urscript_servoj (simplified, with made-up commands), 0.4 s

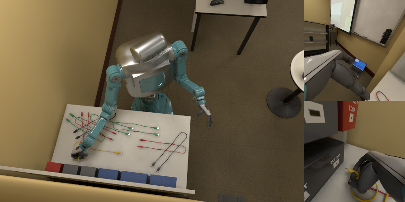R joints 22 21 46 70 -28 -59 85, 382 -727 22, 46 -24 -86, -47 -88 0, 0, tips 17 36 106, 19 56 108, 6 45 62. L joints 11 -1 4 123 10 -69 57, 530 197 192, 53 -62 -58, -76 -65 0, 96, tips 15 12 123, 21 -106 124, 4 -106 125. Torso joints 381. Base. Camera 861 -245 1781, -37 11 -92, 39 92 -4
right: servoj([0.3898, 0.3659, 0.8104, 1.2156, -0.4821, -1.0266, 1.4889])
right: rq_move(255)
right: set_thumb([0.017, 0.036, 0.106])
right: set_index([0.019, 0.056, 0.108])
right: set_middle([0.006, 0.045, 0.062])
left: servoj([0.1936, -0.0156, 0.0712, 2.1538, 0.1714, -1.1959, 0.9935])
left: rq_move(0)
left: set_thumb([0.015, 0.012, 0.123])
left: set_index([0.021, -0.106, 0.124])
left: set_middle([0.004, -0.106, 0.125])
set_torso([0.381])
set_base([0.000, 0.000, 0.0000])

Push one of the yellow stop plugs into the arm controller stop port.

right: servoj([0.4730, 0.4057, 0.7821, 1.0724, -0.5524, -0.9959, 1.5556])
right: set_thumb([0.020, 0.049, 0.099])
right: set_index([0.022, 0.042, 0.099])
right: set_middle([0.006, 0.045, 0.061])
left: servoj([0.1934, -0.0151, 0.0719, 2.1538, 0.1730, -1.1961, 0.9933])
